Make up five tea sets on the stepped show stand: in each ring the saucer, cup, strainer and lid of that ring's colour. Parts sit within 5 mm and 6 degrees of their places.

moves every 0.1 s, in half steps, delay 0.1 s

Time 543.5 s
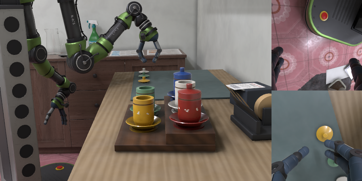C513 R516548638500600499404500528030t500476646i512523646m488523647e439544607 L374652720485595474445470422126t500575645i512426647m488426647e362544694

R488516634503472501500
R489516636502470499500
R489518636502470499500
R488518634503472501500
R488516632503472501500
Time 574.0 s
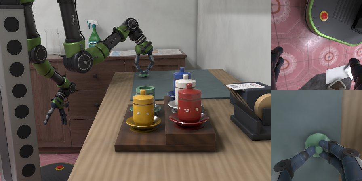C513 R511566664500600501400500502006t500489646i512512647m488511647e436544609 L374652720485595474445470422126t500575645i512426647m488426647e362544694

R496462401500526500500
R495466387500532500500
R496470377500534500500
R495474372498536501500
R494476371498536501500
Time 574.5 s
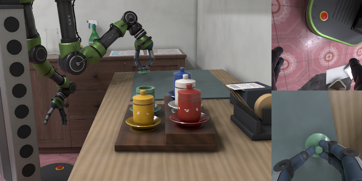C513 R510558641500600501403500523005t500489646i512512647m488511647e431544603 L374652719485595474445470422126t500575645i512426647m488426647e362544694

R494478371497536499500
R496480370497536499500
R496480370497536499500
R496480370498536501500
R496480370498536501500
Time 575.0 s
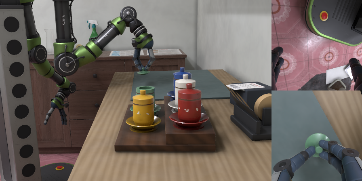C513 R509553612500600501413500549005t500489646i512512647m488511647e424544601 L374652720485595474445470422126t500575645i512426647m488426647e362544694

R496480370498536501500
R496478370497536499500t500506498i500494497
R494478371497536499500
R496478370497536499500
R496480370497536499500
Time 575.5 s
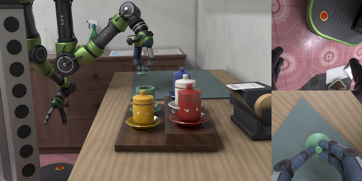C513 R509549587500600501428499569005t500489646i512512647m488511647e427544602 L374652720485595474445470422126t500575645i512426647m488426647e362544694

R496480370497536499500
R496480370498534501500
R496478370498534501500
R497478369498536501500
R496478370497536499500
